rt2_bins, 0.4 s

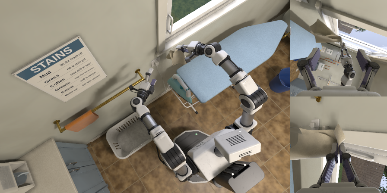R 683 -143 1342, 76 34 -55, 54 13 83, 2. L 632 87 1334, 53 -82 -21, 32 -3 95, 87. Camera 257 305 2252, 30 -11 -95, -55 -83 -8

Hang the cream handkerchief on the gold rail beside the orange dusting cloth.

0 142 196 148 125 106 149 244 136 112 136 76 122 154 24
